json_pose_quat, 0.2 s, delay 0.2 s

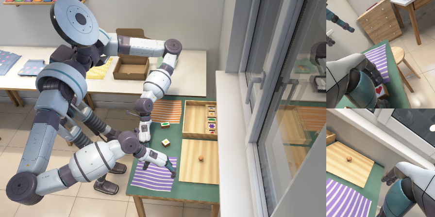R 603 -380 159, 0 0 -100, 100 0 0, 119, tips 21 -13 152, 30 130 154, 6 130 155. L 455 -162 26, 0 0 -100, -33 95 0, 48, tips 21 -24 153, 30 -92 154, 6 -92 154. Camera 837 -1026 1270, -20 68 -71, 97 23 -5
{"right": {"position": [0.603, -0.380, 0.159], "rotation": [0.000, -0.707, -0.707, 0.000], "gripper": 0.119, "thumb": [0.021, -0.013, 0.152], "index": [0.030, 0.130, 0.154], "middle": [0.006, 0.130, 0.155]}, "left": {"position": [0.455, -0.162, 0.026], "rotation": [0.002, -0.165, 0.986, -0.002], "gripper": 0.048, "thumb": [0.021, -0.024, 0.153], "index": [0.030, -0.092, 0.154], "middle": [0.006, -0.092, 0.154]}}

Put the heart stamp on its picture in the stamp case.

{"left": {"gripper": 0.039, "thumb": [0.021, -0.029, 0.153], "index": [0.030, -0.088, 0.154], "middle": [0.006, -0.088, 0.154]}}
